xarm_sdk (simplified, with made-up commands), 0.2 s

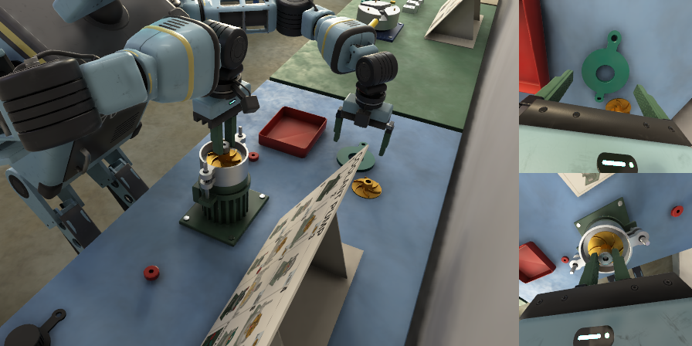R 415 -25 191, 0 0 -100, -18 -98 0, 24. L 613 307 56, -1 0 -100, 100 1 -1, 110. Base. Camera 793 -615 707, -34 68 -65, 88 47 3
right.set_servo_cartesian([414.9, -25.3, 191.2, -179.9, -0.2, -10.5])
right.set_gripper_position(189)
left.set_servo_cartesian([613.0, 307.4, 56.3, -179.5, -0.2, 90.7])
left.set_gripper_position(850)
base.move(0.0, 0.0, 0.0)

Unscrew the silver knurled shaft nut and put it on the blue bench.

right.set_servo_cartesian([414.1, -25.9, 191.2, -179.9, -0.1, 15.5])
right.set_gripper_position(0)
left.set_servo_cartesian([612.6, 307.1, 56.7, -179.5, -0.2, 90.7])
base.move(0.0, -0.2, 0.0)
